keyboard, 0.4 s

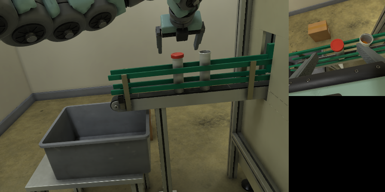R 93 184 748, 0 72 70, 100 0 0, 110. Base. Camera 1030, -5 43 90, 99 11 0

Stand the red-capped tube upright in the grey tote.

> f52 w33 x9
